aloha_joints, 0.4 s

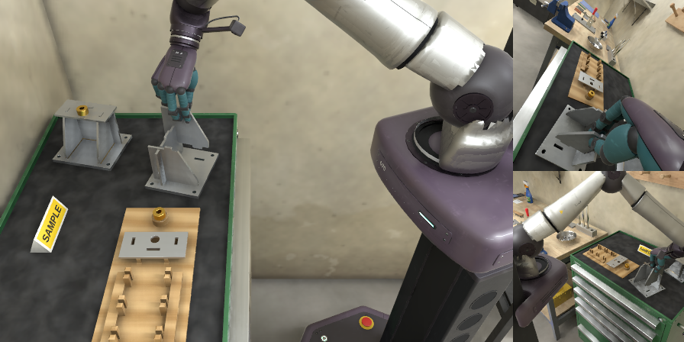R joints 41 61 -35 74 -115 -87 35, 400 -383 130, 6 4 -100, 60 80 6, 0, tips 16 37 124, 24 50 126, 6 51 125, -10 43 56, -22 42 51. Torso joints 902. Base. Camera 540 406 720, -26 -68 -69, -94 35 0
[0.713, 1.067, -0.609, 1.293, -2.001, -1.519, 0.609, 0.00, 0.016, 0.037, 0.124, 0.024, 0.050, 0.126, 0.006, 0.051, 0.125, -0.010, 0.043, 0.056, -0.022, 0.042, 0.051, 0.902, 0.000, 0.000, 0.000]

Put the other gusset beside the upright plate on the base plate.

[0.715, 1.070, -0.608, 1.293, -2.000, -1.517, 0.605, 0.00, 0.023, 0.074, 0.104, 0.017, 0.030, 0.115, 0.004, 0.035, 0.116, -0.010, 0.043, 0.056, -0.021, 0.041, 0.052, 0.903, 0.000, 0.000, 0.000]
